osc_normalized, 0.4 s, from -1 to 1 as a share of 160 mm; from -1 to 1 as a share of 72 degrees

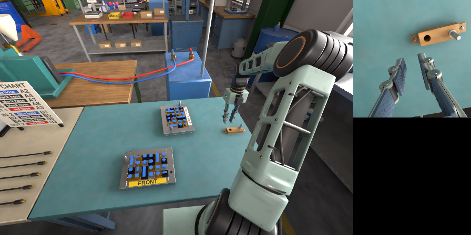R 516 -207 126, -13 0 -99, 6 -100 -1, 26. Base. Camera 0 129 702, 69 -6 -72, -8 -100 0

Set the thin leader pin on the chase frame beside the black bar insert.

[0.140, -0.516, -0.054, -0.002, 0.011, -0.004, 0.62, 0.000, 0.000, 0.000]
